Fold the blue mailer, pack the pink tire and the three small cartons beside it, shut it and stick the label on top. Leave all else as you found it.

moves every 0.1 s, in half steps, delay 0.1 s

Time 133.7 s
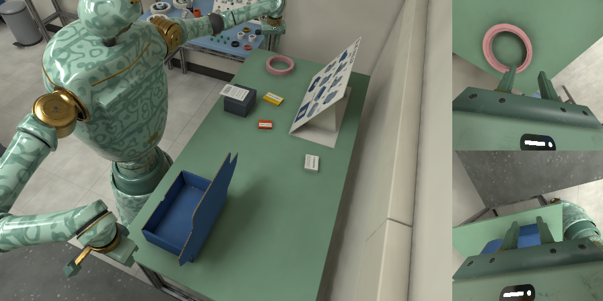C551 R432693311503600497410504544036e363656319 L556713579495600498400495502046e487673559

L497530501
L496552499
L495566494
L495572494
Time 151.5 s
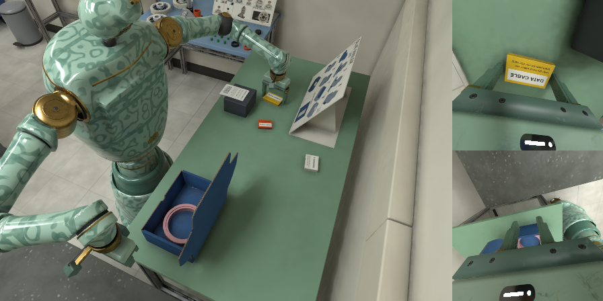C551 R432693311503600497410504544036e363656319 L558741515495600502422495563096e498668552

L500500500500500500496
hold
L499500502500500500496
hold
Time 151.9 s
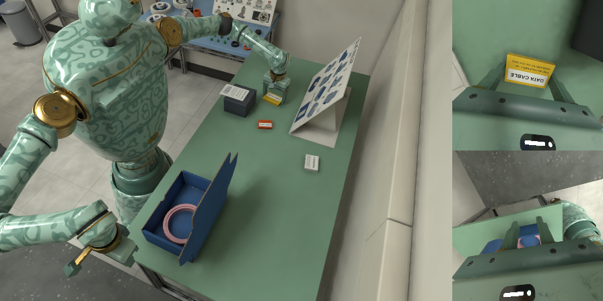C551 R432693311503600497410504544036e363656319 L558741515495600502422495563088e498668552

L498498499500500500496
hold
L500500500500500500496
hold
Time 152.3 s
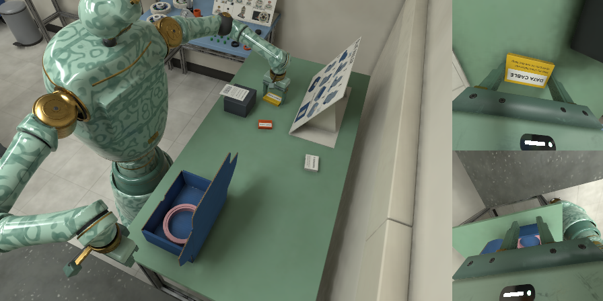C551 R432693311503600497410504544036e363656319 L558741515495600502422495563084e498668552

hold
L499488502
L497476501
L497460495
L497448489
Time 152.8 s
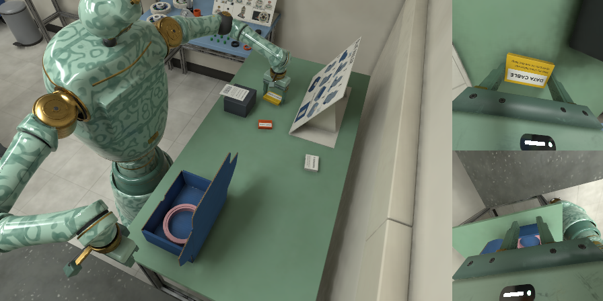C551 R432693311503600497410504544036e363656319 L558739515495600502422495563084e498667553

L498434474
L494426458
L493424450499498502500
L488432444
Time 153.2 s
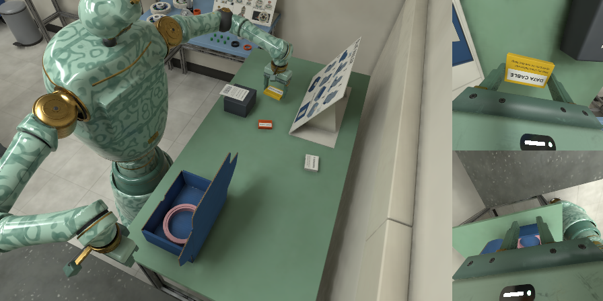C551 R432693311503600497410504544036e363656319 L557726510495600502422495562084e499664553

L475452438500496500500
L463470432500496500500
L456482427500496500500
L454486425497496501500
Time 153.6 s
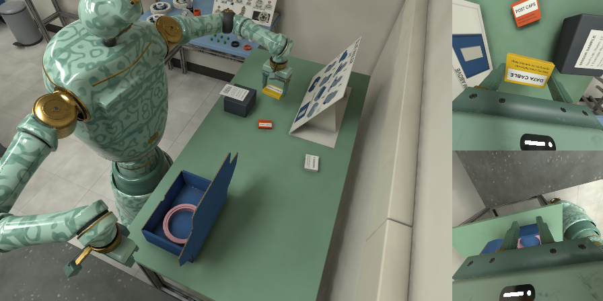C551 R432693311503600497410504544036e363656319 L552715497495600502420495560084e502664549

L453488422497496501500
L450488419499496502500
L448488419500496500500
L450488419500496500500
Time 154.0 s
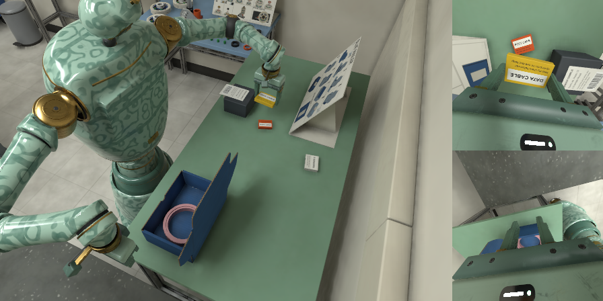C551 R432693311503600497410504544036e363656319 L542713481495600501419495558084e507667542

L449488423
L449490428499496502500
L449492429
L449494429500496500500
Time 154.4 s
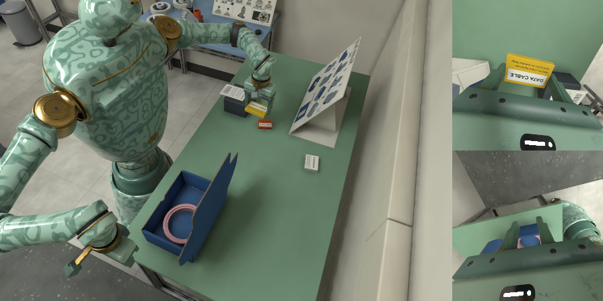C551 R432693311503600497410504544036e363656319 L532710464495600501417495556084e513668531

L446496431500496500500e520510437
L444500430498496499500
L444500432498496499500
L445500435500496500500
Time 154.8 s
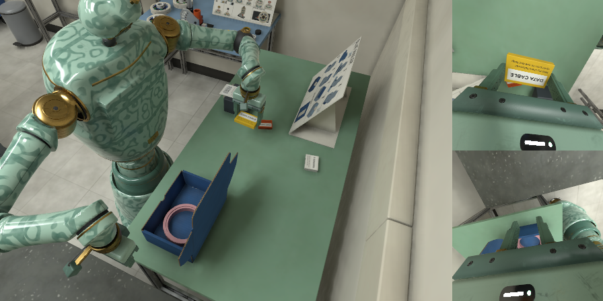C551 R432693311503600497410504544036e363656319 L521710449495600501415495553084e517670518

L442498432499496502500
L438498430499496502500
L436498430499496502500e503502417
L439500428498496499500
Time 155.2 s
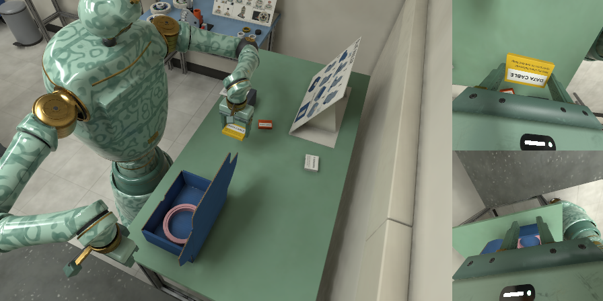C551 R432693311503600497410504544036e363656319 L508710435495600501414495550084e520669502

L442500432498496499500
L443500434498496499500
L444500430e484502417
L449502428499498502500e478504418
